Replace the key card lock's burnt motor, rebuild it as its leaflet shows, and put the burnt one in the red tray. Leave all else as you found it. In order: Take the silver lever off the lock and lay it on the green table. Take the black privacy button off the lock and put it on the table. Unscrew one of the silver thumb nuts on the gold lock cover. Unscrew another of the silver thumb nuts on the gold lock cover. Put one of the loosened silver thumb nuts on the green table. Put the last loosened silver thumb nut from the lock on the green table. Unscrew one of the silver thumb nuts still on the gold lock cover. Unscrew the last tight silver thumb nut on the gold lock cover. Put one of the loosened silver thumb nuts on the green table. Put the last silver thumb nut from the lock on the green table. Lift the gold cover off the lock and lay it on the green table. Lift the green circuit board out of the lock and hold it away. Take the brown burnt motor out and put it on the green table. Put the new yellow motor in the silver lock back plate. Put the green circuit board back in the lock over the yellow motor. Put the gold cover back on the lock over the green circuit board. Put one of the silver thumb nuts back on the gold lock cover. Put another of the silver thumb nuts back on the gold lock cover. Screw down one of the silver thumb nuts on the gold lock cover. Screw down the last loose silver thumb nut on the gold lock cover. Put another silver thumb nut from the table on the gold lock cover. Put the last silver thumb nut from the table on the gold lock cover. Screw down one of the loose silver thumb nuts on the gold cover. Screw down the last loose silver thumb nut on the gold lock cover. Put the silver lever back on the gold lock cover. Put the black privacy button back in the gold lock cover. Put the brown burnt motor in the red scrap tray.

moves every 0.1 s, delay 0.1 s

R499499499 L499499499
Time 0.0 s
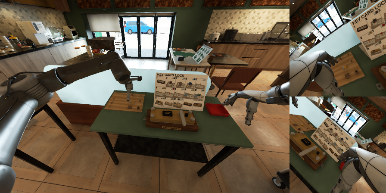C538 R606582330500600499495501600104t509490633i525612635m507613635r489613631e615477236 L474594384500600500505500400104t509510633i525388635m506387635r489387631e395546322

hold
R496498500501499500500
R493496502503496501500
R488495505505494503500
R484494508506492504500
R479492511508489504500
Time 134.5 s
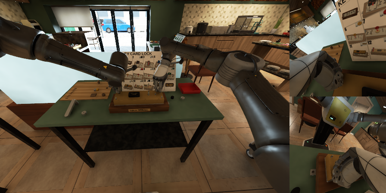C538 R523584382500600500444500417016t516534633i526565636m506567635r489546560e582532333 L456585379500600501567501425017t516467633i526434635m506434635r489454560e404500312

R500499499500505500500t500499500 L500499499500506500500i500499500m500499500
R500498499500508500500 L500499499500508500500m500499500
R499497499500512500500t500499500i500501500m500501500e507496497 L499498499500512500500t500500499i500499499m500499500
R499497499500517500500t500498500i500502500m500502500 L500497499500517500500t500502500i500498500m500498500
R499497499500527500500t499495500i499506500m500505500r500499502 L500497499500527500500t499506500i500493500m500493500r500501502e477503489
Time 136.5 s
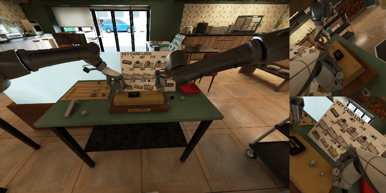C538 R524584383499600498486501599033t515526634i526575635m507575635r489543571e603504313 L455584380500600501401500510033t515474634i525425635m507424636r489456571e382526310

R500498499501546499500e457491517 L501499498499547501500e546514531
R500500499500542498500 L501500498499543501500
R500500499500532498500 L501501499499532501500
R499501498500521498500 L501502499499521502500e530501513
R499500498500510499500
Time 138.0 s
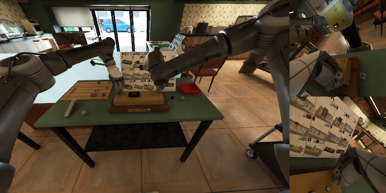C538 R524584383500600500558500581022t515531634i526570635m507568636r489543571e582500322 L456585380500600500436500576019t516467635i526432636m507433636r489456571e405532324

R501500499500497500500i500497500 L500499499500496500500t501490497i499503498m499505497r500500499
R500500499500494500500i500495500 L499499499500493500500t502483496i499506498m499507496r500500497
R500499499500489500500i500495500e508501498 L500499499500489500500t502482494i499508497m500508496
R500498499500482500500i500495500m501500500 L500499498500483500500t501483495m500509496r500500497
R500499498500473501500t500502500i500499500m501499500 L500499498501473500500t501485496m500508497r500500497e476494487
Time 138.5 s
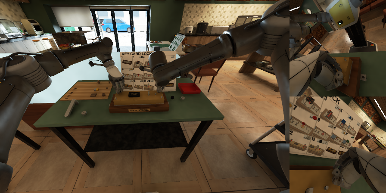C538 R524585383500600499547500588021t515529634i526565636m506568636r489543571e585500320 L456585380500600499426500567016t516466634i526432635m507434635r489456568e402532323

R501500498500466501500t501508499i499497499m500496499r500500499 L500499498501466500500t501485496r500500497
R501499498500464501500t501514497i498494498m499494498r500500497e532510490 L500499498501464499500t501483495i498508498m500508497r500500497
R501499499500463501500t501517495i498490496m499492496 L500499498500463499500t501483495r500499497
R501499499500463501500t501515496i498489496m500494497r500500497e525508489 L500499498500463499500t501483495r500499497e476484478
R501499499500463501500t501516496i498488496m500493498r500500497 L500499498501463499500t501483495
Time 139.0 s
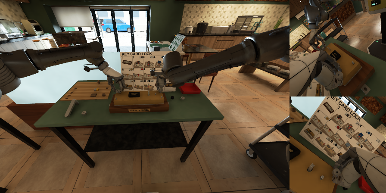C538 R524585383501600499486501599016t516532634i526565636m506565634r489543568e600504315 L456585380499600499400499510016t516466634i526432635m507434635r489456563e387527314

R501499499500464501500t501516495r500500497 L499499498501464499500t501483495r500499498
R501500499500464501500t501516495i498488496r500501497 L499499499501464500500t501483495e492473482
R502500499500463501500t501516495m500493497r500501497 L500500499501463500500t501483494i499509497r499499499
R502500500500464501500t500516495r500501497e503511505 L500499499501463500500t501484494r499499499
R501500501500465500500t500515496r500501497 L500499498501465500500t501484495
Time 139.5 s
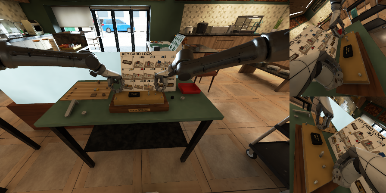C538 R524585383501600500426501568016t516533634i526565636m506565635r489545563e606504312 L455585380499600499417499445016t516465634i526432635m507434635r489454561e380512303

R501499500499465500500t500516496 L501500498501466500500t501484495e506484495
R501499500499464500500t500515496r500501499 L501500498501465500500t501484495
R501499500499463501500t500515495r500501499 L501499499501463500500t501484495
R500499500499463501500t500516495 L501499499501463500500t501484495
R500499500499463500500t500516495 L501499499501464500500t501484495
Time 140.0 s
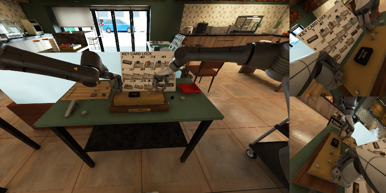C538 R524584383501600500400501508016t516533634i526565636m506565635r489546560e607519318 L455585379500600499468499405016t516465634i526432635m507434636r488454560e382504300

R500499500499464500500t500515495e472519521 L501499499501464500500t501484495
R501499500499464500500t500515495 L501499500501463501500t501484495
R501499499500463500500t499515496 L501499500500463501500t501484495
R500500500500463499500t499515496 L501499500500463501500t501484495e534493518
R500500500499463499500t499515496e456510518 L501499500500464501500t501484495
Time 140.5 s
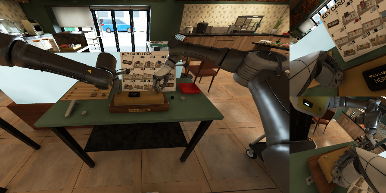C538 R523584383500600501417501443016t516533634i526565636m506565635r489546560e595530328 L456585379501600500535499406016t516466634i526433635m507434635r488454560e392503307

R500499500499468499500t499515496 L501499499500468502500t501483495
R500499500499482499500t499515496 L501499500500481502500t501483495
R500499499500494499500t499514496 Lt501483495
Rt499514496 Lt501483495i498508498
Rt499515495 L500499499t501483495
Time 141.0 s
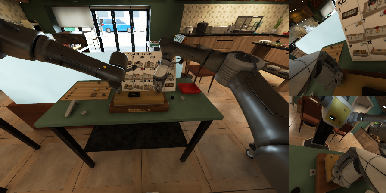C538 R523585382500600500443500417016t516533634i526565636m506565635r489546560e582533334 L456585379500600500567500425016t516466634i526433635m507434635r488454560e404500312

Rt499515495 Lt500488497i498506499m500505498
Rt498515496 L500498499t500488497i498506498
R501497499t498515496 L500497499t500488497
R500495499t498515496 L500496499t500488497
R500494499t498515495 L500495499t500488496
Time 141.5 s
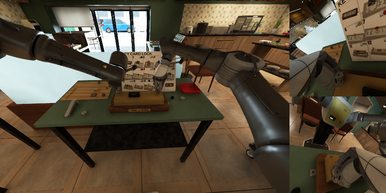C538 R523584382501600500443501418016t516533634i526565636m506565635r489546560e582532333 L456585379500600500566500425017t516466634i525432635m507434635r488454560e404500312

R500494499t498515495i497488496 L500495499t500488496
R500495499t498515495 L500495499t500488496
R500495499t498515495 L500494499t500488497
R500495499t498515496 L500494499t500488497
R500496499t498514496m500493497 Lt500488497
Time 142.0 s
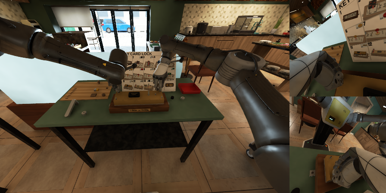C538 R523582382501600500443501418016t516532634i526564636m506565635r489546560e581531333 L456582379499600500566500425017t516466634i525432635m507434635r488454560e404499311

Rt497511497i498491497m500496498 Lt500488497
Rt497511497 Lt500488497
Rt497511497 Lt500488497
Rt497512497m501497499 Lt500488496
Rt497512497 Lt500488496
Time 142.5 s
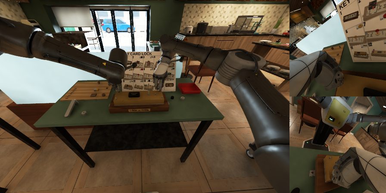C538 R523581382501600500443501418016t515532634i526564636m506564635r489546560e581531333 L456582379499600500566500425017t516466634i525432635m507434635r488454560e404499311

R499499498t497512497 Lt500488497
Rt497512497 Lt500488497
Rt497512496 Lt500488497
Rt497512496 Lt500488497
Rt496512496 Lt500488497
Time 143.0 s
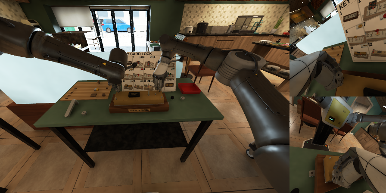C538 R523582382501600500443501418017t515531634i526564636m507565635r489546560e581531333 L456582379499600500566500425017t516466634i525432635m507434635r488454560e404499311

Rt496512497 Lt500488497
R504492499500501500500t496512497 L496493498500502500500t500488496
R509484499500502500500t496512497i499492497e501492498 L492484498500504500500t500488496
R517483499500508500500t496512497e511490495 L485483496500509500500t500488496
R525489499500514500500t496512497 L478489494500515500500t499488497
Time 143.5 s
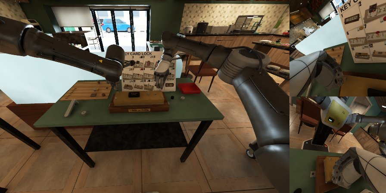C538 R526577382501600500441501419017t515531634i526564635m507565635r489546560e582529332 L453578379499600500563500422017t516466634i525432635m507434635r488454560e401498309

R529495499500518500500t496512497 L474495494500518499500t500487497i499507498
R530498500500519500500t496512497 L473498495500519499500t500485496i499508498m500506498e464507477
R530499500500519500500t496513497 L472500495500520500500t500483495i499509497m499507497e467507477
R529499500500519500500t496512497 L472499495500520500500t500483495
R529498500500519500500t496512497 L472500494500519500500t500483495
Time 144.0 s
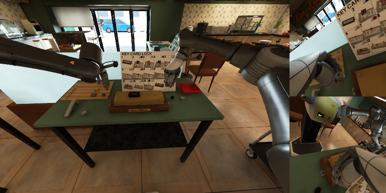C538 R541576383501600500418501443016t515531634i527564635m507565635r489546560e599527325 L439576377499600500532500405016t516466634i526433635m507434635r488454560e383499297

R529498500500519500500t496513496e526498482 L472500494500519499500t500483495
R530499500501519501500t496512497e525495482 L472499495500519499500t500484495
R531499500501519501500t496513496 L473499495500519499500t500484495
R531499500500518500500t496513496 L473499495500519500500t500484495
R531499500500518500500t496512497 L473500494500519500500t500484495
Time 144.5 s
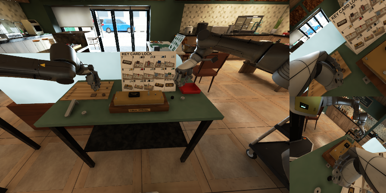C538 R557576384501600500403501476016t515532634i527564635m507565635r489546560e614524315 L424576374500600500497500400016t516466634i526433635m506434635r488454560e368505283

R530499500500519500500t496512496 L473502494500519500500t499484495
R530499499500519500500t496512497 L473504495501519500500t499484495e490504484
R530500499501519500500t496514496i497491497m500495498 L476508495500519499500t499484495i498509497
R530500500501519500500t496514496e515495482 L480513495500519500500t499484495
R527505500500518500500t496512497i498492498m500496499 L486519496500519500500t499484495
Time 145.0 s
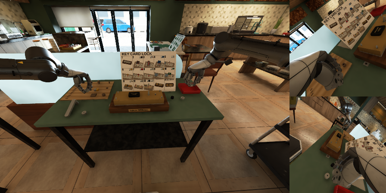C538 R574576384501600500401501512016t515532634i526564635m507565635r489546560e626523303 L411580372500600500462500408016t516466634i526433635m506434635r488454560e360508273

R524511500500518500500t496512496 L491523497500519500500t499484495
R519519500500519500500t496512497 L496526499500520500500t499484495
R512523500501519500500t496513496i498491497 L499526500500520500500t499484495
R506527499501519500500t496515496m499495498 L500528499500516500500t499484495
R501529499501519500500t496517495i497490496m499494497 L500529499500511500500t499484495
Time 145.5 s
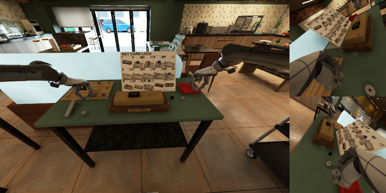C538 R584585385500600499411501545016t515532634i526564636m507565635r489546560e633523294 L407593372501600500432500427016t516466634i526433635m506434635r488454560e359514276

R499531499501514500500t496517495e502503499 L499527499500506500500t499484495
R499534499500508500500t496516495 L499522499t499484495
R499531499t496516495 L499514499t498487496i498508498m501505498
R501524499501501500500t496516495 Lt498489497i498507498
R501513499t496516495 Lt498489497
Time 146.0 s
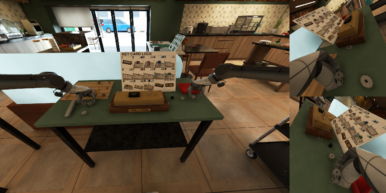C538 R584602385500600499421501561016t516532634i526564636m506565635r489546560e635527292 L407605372501600500426500433017t516466634i525432635m507434635r488454560e359521280

R500505498t495511497i499492497m501497499 Lt498488497i499507498
Rt495511497 L500499499t498488497m500504499
Rt495511497 Lt498488497
Rt496511497i498493498m500497499 Lt498489497i499506498
Rt498505499i499497499m500499500 Lt499495499i499503499m500502499
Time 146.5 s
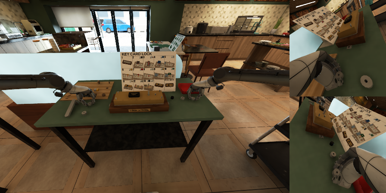C538 R584605385500600499421500561016t515532634i526564635m507565635r489546560e635528293 L407605372501600500426500433017t516466634i526432635m507434636r488454560e359521280

R500498499t500499500i500501500m499500500 Lt500501500i499500500m500500499
Rm500501500 Li500499500m500499500
Li500499500m500499500
Rt500499500i500501500m500501500 Lt500501500i500499500m500499500
R500499498t500498500i500502500m500502500 Lt500502500i500498500m500498500
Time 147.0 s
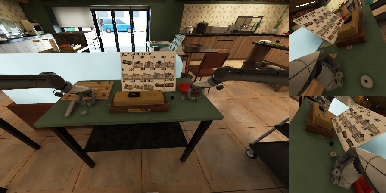C538 R584605385500600499421500561020t515530634i527565636m507566635r489546560e635528293 L407605372501600500426500432021t515468635i525431635m507433636r488454560e359521280

Rt499495500i500507500m500507500r500499502 Lt499506500i500495500m500494500r500501502
Rt499494500i499510500m500509500r500499505 L501499498t499508499i500493500m500492500r500501505
R500494499t499496500r500499507 L500494498t499505500i500495500r501503507
R500486499t500499500r500499506 L500487499i500498500r501502507e502494500
R499478499t500501500r500499505 L500480499t500499500r500501505e503491499
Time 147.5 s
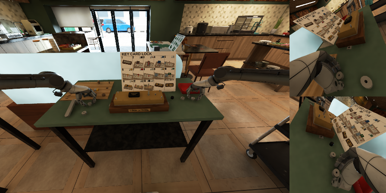C538 R585603385500600499421500561036t514524634i526576636m507576636r489545566e635528292 L407604371501600500426500432036t514476634i525424635m507424636r489456566e358520280

R500474499r500499504 L501474499r500500504
R500473499t500501500 L501473499
R500474500e497490500 L500474499
R500482500 L500482500
hold
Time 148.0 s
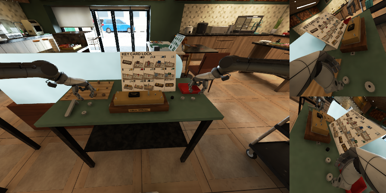C538 R585590385500600500421500561035t514525634i526576636m507576636r489544571e635523290 L407591372501600500426501433035t514475634i525424635m507424636r489457571e359516277

L500499499
hold
hold
hold
R499486498500504500500t500498500i500502500m500502500 L500487499500495501500t500502500i500498500m499498500
R498473498500508500500t499495500i500505500m500506500 L502473499500490501500t499506500i500495500m499494500
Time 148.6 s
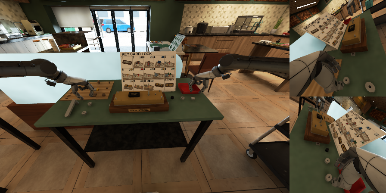C538 R585589385500600499421500561035t514525634i526576636m507576636r489544571e635522290 L407590372501600500426500432035t514475634i525424635m507424636r489457571e359515277

R492463496500512500500t499492500i500508500m500509500 L509462498501486500500t499509500i500492500m500491500
R482462496500514500500t498490500i500510500m500510500 L519460499501484500500t498510500i500490500m500490500e508479496
R466471495500515499500t498489500i500511500m500510500 L532469500500482500500t498510500i500489500m500490500
R455483493500516499500t498489500i500511500m500510500 L543483501500481500500t498511500i500489500m500489500
R449493492501517500500t498489500i500511500m500511500e487488513 L548493500500481500500t498511500i500489500m500489500
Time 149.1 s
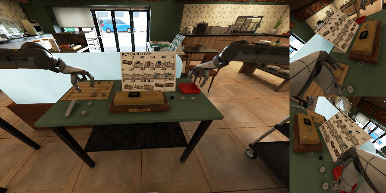C538 R577573384500600499436501577059t512513634i526588636m507589636r489544571e634516288 L415573372500600500446500416059t512487634i525411636m507411636r489457571e361506274

R448498491501517501500t498490500i500510500m500511500e484489517 L550497499500481500500t498511500i500490500m500489500
R447499491500517501500t498490499i500510499m500511499 L551499498501482499500t498510500i500490500m500490500
R448500492500517500500t498490499i500510499m500510499 L551501499501482499500t498510500i500490500m500490500
R447500492500517500500t498490499i500510500m500510500 L551502500500481499500t499509498i500491499m500490499
R447500491500517501500 L551502500500481500500e540488536
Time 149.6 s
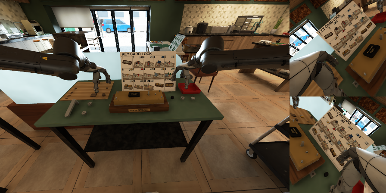C538 R549571380501600499463501593093t510496634i526606635m507606635r489544571e625510297 L442572372500600500479500402095t510504634i526393636m507394636r489457571e373499287

R448500490501517501500 L548503500501484500500t500503499e543489534
R450500489501516500500 L543505499501488500500i500499500m500499500e539494530
R453501490500512500500 L529511499500493499500e527501523
R458505493500508500500 L514515499
R472510495500504500500 L504510498
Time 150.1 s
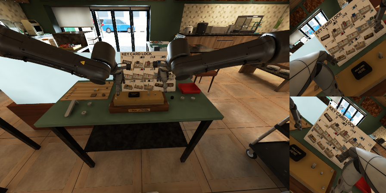C538 R522572375500600499492501600104t509490633i526612635m507613635r489544571e605506314 L465575372500600500505500400104t509510633i526387635m507387635r489457571e392495302

R485514497 L501503498
R496509498
R500503498
hold
hold
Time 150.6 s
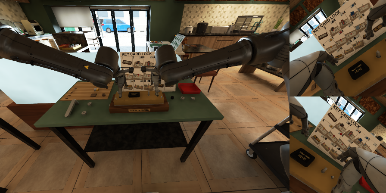C538 R514577374500600499495501600104t509490633i526612635m507613635r489544571e598508319 L466578372500600500505500400104t509510633i526388635m507387635r489457571e393497304

hold
hold
hold
R501499500
hold
hold
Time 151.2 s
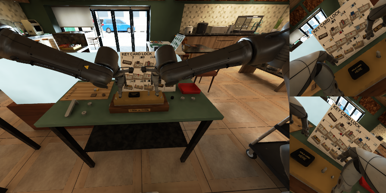C538 R514577375500600499495501600104t509490633i526612635m507613635r489544571e599508319 L466578372500600500505500400104t509510633i526388635m507387635r489457571e393497304

hold
R500509498e497503503 L500509499
R500519497 L499518499
R500524498 L499524499
R501524498 L500525499500500501500
R501521498 L500521498
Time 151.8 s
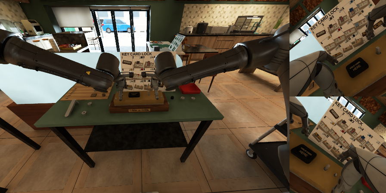C538 R514584374500600499495501600104t509490633i526612635m507613635r489544571e598511320 L466585372500600500505500400104t509510633i526388635m507387635r489457571e393501306

R500515498 L500515499
R500507499 L500508499
hold
R500499499
hold
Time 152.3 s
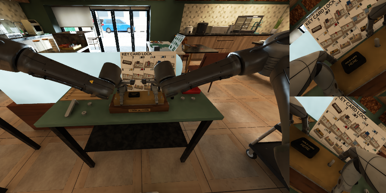C538 R514591374500600499495501600104t509490633i526612635m507613635r489544571e598516322 L466592372499600500505500400104t509510633i526388635m507387635r489457571e393505309

Rt501504501i500495501m500498500 Lt501495501i500502500m500502500
R500499499500501500500t501507501i500492501m500495500 Lt501492501i500505500m500506500
R499499499 Li500506500
Rt501504500i500495500m500495500 Lt500501500i500506500m500506500
R499500499t500498500i500501500m500495500 Lt500502500i500506500m500506500
Rm500495500 Li500501500m500506500
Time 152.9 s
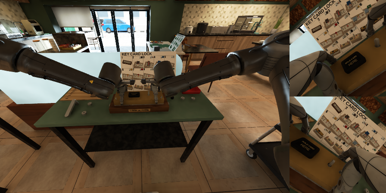C538 R514591374500600499496501600094t510496634i526605635m507607635r489544571e598516322 L466592372499600500505500400095t510505634i525394635m507394635r489457571e393505309

Rm500495500 Lm500505500
R500499499t500506501i500496501m500498500 Lt500490502i500505501m500503500r500500499
Rt500516502i499491501m500494500r500500498 Lt501481502i500510501m500507500r500500497
Rt501523502i499488501m500490500r500500497 Lt501475502i499513501m500511500
Rt500523502i499489501m500488500r500500497 Lt500477502r500500497
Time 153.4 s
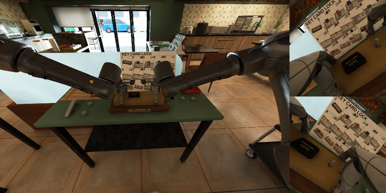C538 R514591374500600499496501600092t510496634i526604636m507604635r489544570e598516323 L466592372499600500505500400092t510504634i526397635m507397635r489456570e393505309

Rt500522501i500488501r500500497 Lt500478502i499514501m500513500r500500497
Rt500521501r500500497 Lt500478502r500500497
R500498499t500521501r500500497 L500498500t500478502m500512500r500500497
R499492499t499521501r500501497 L500492499t500477502r500499497e502495498
R499485499t499521501r500501497e498491497 L501485499t500477502r500499497e502490495
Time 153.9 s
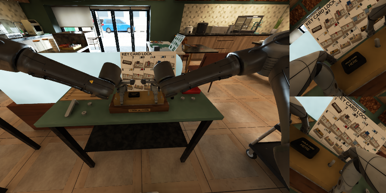C538 R514591374500600499496501600090t510498634i526603636m507604635r489544565e598516323 L466592372499600500505500400090t510504634i526398635m507397635r489456565e393505309

R499477499t499521501r500501497e499486495 L501477498t500477501r500499497e502487493
R499470499t499521501i499489501e500484493 L501470498t500477501r500499498e502484491
R501462499t499522501r500501498e501481491 L502463499t500477501e502481489
R504457499t499522501e504479487 L505458499t500477502r500498499e504480489
R517460496t499522501r500501499e514482482 L518461496t500477502e514479494
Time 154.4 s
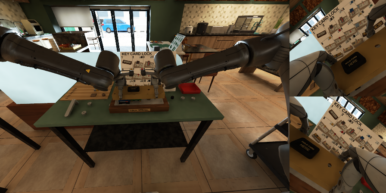C538 R514579374500600499496501600090t510497634i526603636m507603635r489545561e598508319 L466579372500600500505500400090t510503634i525398635m507397635r489455561e394497304

R532468493t499522501e526488476 L533468494t499477502e526481502
R544482491t499522501e535497473 L547481493t499477501e536486510
R550493491t499521501e539504471 L553492491t499477501e542492515
R552498491t499521501e540508469 L554498491t499477501e544495516
R551498491t499522501e538509467 L552498491t499477502e545496515
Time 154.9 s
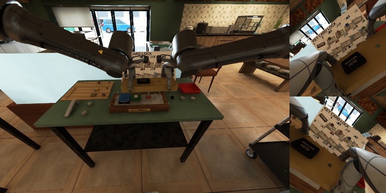C538 R531566371500600500496500600090t510497634i525603635m507603635r489546560e613503305 L484567369499600500505500400090t510504634i525398635m507397635r489453560e408488306

R551499490t498522501e536509465 L552498491t499477502e546498513
R551499489t498521501e533510463 L552498490t499477502e547499511
R552499489t498521501e531511462 L552499489t499477501e547501509
R552499489t498521501e528511461 L552499490t499477501e547502507
R551500490t498521501e524512461 L551500491t499477501e547504505
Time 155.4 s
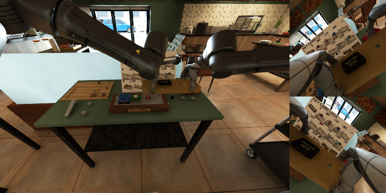C538 R559566366499600499496500600090t510497634i525603635m507603635r489546560e632508285 L512567364499600500505500400090t510504634i525398635m507398635r489453560e432487311

R551501490t498521501e521512462 L550501491t499477502e547507503
R551500490t498521501e518512462 L548500491t499477502e546508502
R550500490t497521501e516511464 L547500491501500499500t499477502e545509500
R547508490t497521501 L545507492t499476502i499512501e544514500
R542519491t497521501 L541518494t499476502e542519501
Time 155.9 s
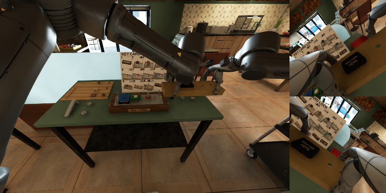C538 R587567362499600499496501600090t510497634i525603635m507603635r489546560e642515264 L539568360499600500504500400090t510504634i526398635m507398635r489453560e457489312

R526534494t497521501 L526533496t499476502e531523506
R510544498t497521501i500489501 L510543498t499476502e518525510
R499547499t497521501 L500547500t499476502e511527512
R496545499t496521501 L498544501t499477501e509526511
R497538498501499500500t496521501 L498537499t499476501e508523509
